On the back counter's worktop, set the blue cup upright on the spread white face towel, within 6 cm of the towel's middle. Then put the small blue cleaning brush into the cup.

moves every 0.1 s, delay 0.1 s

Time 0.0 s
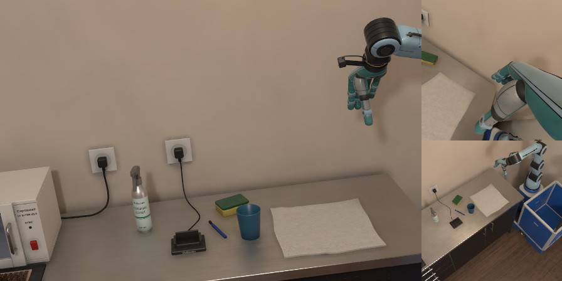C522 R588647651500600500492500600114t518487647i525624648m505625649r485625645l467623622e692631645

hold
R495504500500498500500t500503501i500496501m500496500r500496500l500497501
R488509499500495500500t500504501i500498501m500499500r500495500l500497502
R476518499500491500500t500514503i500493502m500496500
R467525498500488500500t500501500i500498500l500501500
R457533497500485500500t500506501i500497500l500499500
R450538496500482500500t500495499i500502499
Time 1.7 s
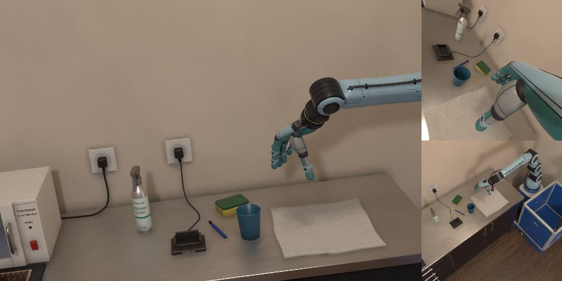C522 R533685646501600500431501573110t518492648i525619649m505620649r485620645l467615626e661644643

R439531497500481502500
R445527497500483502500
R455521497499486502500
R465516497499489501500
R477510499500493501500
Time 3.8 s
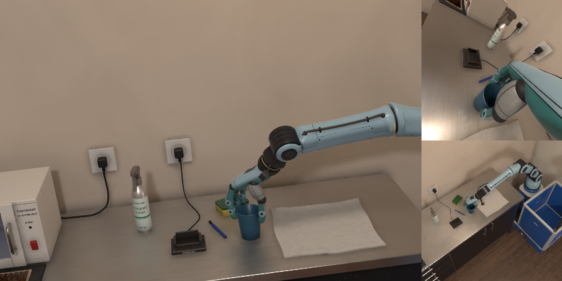C522 R504716643499600500413499550059t518515649i525592649m505593649r485592645l467593630e641658644

Rt500504499i500498499m500499499r500496500l500498500
Rt501511498i500495499m500496499
Rt501517498i500494499m500495499
Rt501514498
Rt500515498i500490499m500492499r500497500l500497500
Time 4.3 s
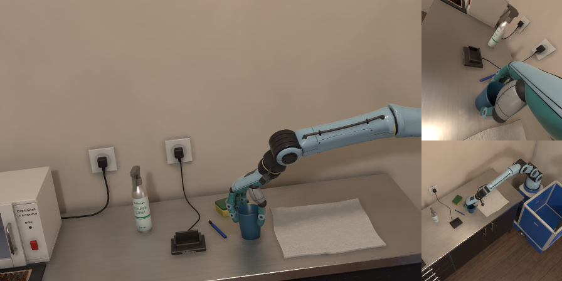C522 R504717643499600500413499550056t518518648i525591649m505594649r485588645l467591630e641658644

hold
Rt500515498
Rl500499500
R500494500
R501487500
R506477500500499500500
R515471500500497500500
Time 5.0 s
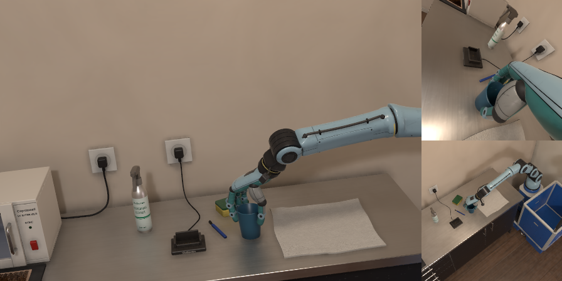C522 R504715643499600500413499550055t518518648i526589649m504593649r485586645l467587630e642658644

R530473500500494500500
R545481500499491500500
R558490501500488499500
R566495501500486500500
R570498501500486500500
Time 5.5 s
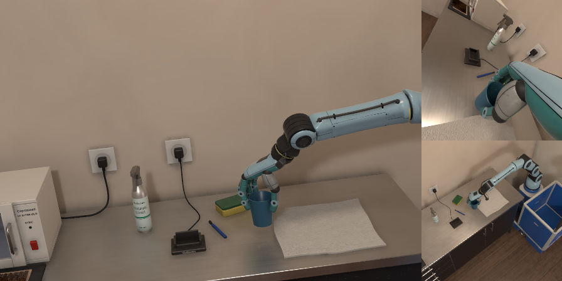C522 R519707644499600500409499540055t519518648i526589649m504593649r485586645l467587630e660645647

R571499502500486500500
R571499502499486499500
R570499501499486499500
R563503501499487499500
R554509501500489499500
